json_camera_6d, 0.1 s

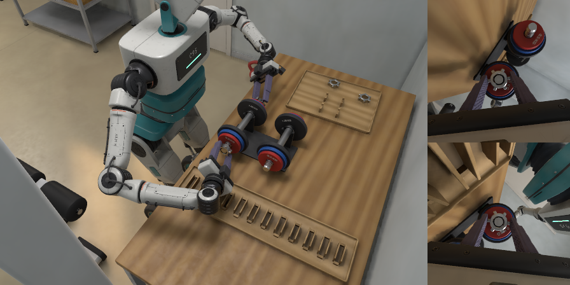R 34 31 1162, 19 -54 82, -56 -75 -36, 55. L 187 -164 1327, -18 90 -40, 55 -25 -80, 55. Base. Camera 988, -1 -65 -76
{"right": {"position": [0.034, 0.031, 1.162], "rotation": [-0.805, 0.395, 0.442, -0.563, -0.745, -0.358], "gripper": 0.055}, "left": {"position": [0.187, -0.164, 1.327], "rotation": [0.818, 0.364, 0.444, 0.545, -0.247, -0.801], "gripper": 0.055}, "base": [0.000, 0.000, 0.000]}

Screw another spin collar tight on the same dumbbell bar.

{"right": {"position": [0.035, 0.031, 1.162], "rotation": [-0.867, 0.299, 0.398, -0.470, -0.758, -0.453], "gripper": 0.046}, "left": {"position": [0.185, -0.163, 1.327], "rotation": [0.878, 0.335, 0.342, 0.450, -0.337, -0.827], "gripper": 0.045}, "base": [0.000, 0.000, 0.000]}
